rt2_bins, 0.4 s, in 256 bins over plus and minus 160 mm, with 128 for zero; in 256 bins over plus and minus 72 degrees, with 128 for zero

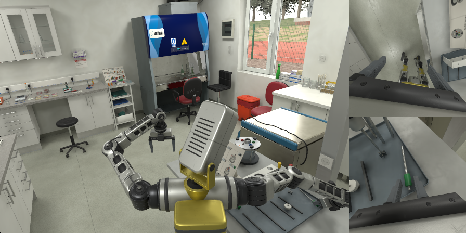R 323 -687 34, 65 15 -74, 22 -97 0, 32. L 407 165 373, 0 0 -100, 0 -100 0, 110. Base. Camera -626 30 1004, 92 5 -39, 3 -100 -7

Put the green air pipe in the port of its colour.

0 134 129 121 128 128 128 182 128 128 128 128 128 128 0 128 128 128
